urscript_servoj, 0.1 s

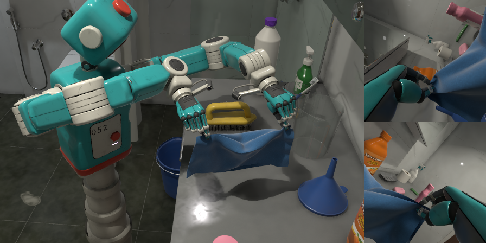R joints 126 -7 -93 91 -124 108 -61, 370 85 198, 55 -1 -84, 76 -42 50, 0, tips 9 27 80, 12 36 82, 4 30 42, -7 28 37, -14 28 33. L joints 125 68 -102 95 86 -38 4, 455 240 198, 54 -2 -84, -76 41 -50, 0, tips 10 -27 81, 11 -37 82, 4 -30 41, -7 -28 37, -14 -28 34. Torso joints 324. Camera 789 -336 654, -62 53 -58, 65 76 1
servoj([2.2023, -0.1294, -1.6158, 1.5887, -2.1717, 1.8811, -1.0603]) # right
rq_move(255) # right
set_thumb([0.009, 0.027, 0.080]) # right
set_index([0.012, 0.036, 0.082]) # right
set_middle([0.004, 0.030, 0.042]) # right
set_ring([-0.007, 0.028, 0.037]) # right
set_little([-0.014, 0.028, 0.033]) # right
servoj([2.1863, 1.1907, -1.7797, 1.6550, 1.4935, -0.6607, 0.0726]) # left
rq_move(255) # left
set_thumb([0.010, -0.027, 0.081]) # left
set_index([0.011, -0.037, 0.082]) # left
set_middle([0.004, -0.030, 0.041]) # left
set_ring([-0.007, -0.028, 0.037]) # left
set_little([-0.014, -0.028, 0.034]) # left
set_torso([0.324])

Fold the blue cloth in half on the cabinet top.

servoj([2.1572, -0.0125, -1.6909, 1.4985, -2.2422, 1.7029, -1.1778]) # right
set_thumb([0.012, 0.036, 0.077]) # right
set_index([0.013, 0.026, 0.077]) # right
servoj([2.0938, 0.9316, -1.7562, 1.3574, 1.5523, -0.6099, 0.0114]) # left
set_thumb([0.012, -0.037, 0.077]) # left
set_index([0.013, -0.027, 0.077]) # left
set_little([-0.014, -0.027, 0.034]) # left
